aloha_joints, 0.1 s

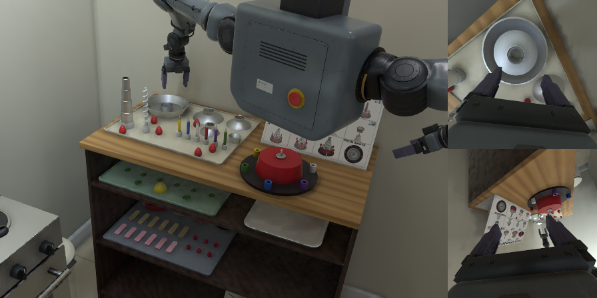R joints -53 116 19 126 -8 21 60, 376 -182 220, 7 76 -64, -100 9 0, 94. L joints 0 101 -42 73 -46 14 -36, 276 790 142, 7 16 -98, 92 -40 0, 83. Torso joints 560. Base. Camera -930 -592 861, 65 58 -49, 69 -72 7
[0.005, 1.762, -0.726, 1.271, -0.807, 0.244, -0.621, 0.88, -0.929, 2.031, 0.324, 2.193, -0.145, 0.366, 1.042, 1.00, 0.560, 0.000, 0.000, 0.000]

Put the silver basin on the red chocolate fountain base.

[-0.050, 1.620, -0.581, 1.079, -0.884, 0.202, -0.788, 0.88, -0.929, 2.031, 0.324, 2.193, -0.145, 0.366, 1.042, 1.00, 0.560, 0.000, 0.000, 0.000]
